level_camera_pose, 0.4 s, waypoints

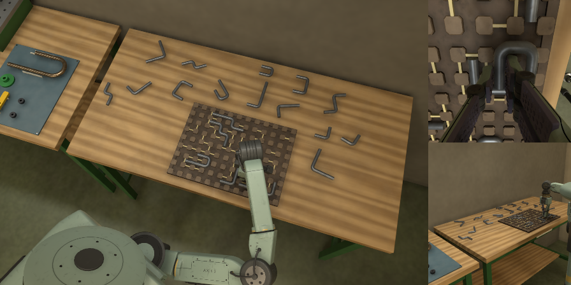R 81 1280 411, 1 100 0, -31 0 -95, 13. Base. Camera 1332, -3 92 39, 100 3 0
R520820353501600500469500405013 B500500500

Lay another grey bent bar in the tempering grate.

R520822353500600500469500405000
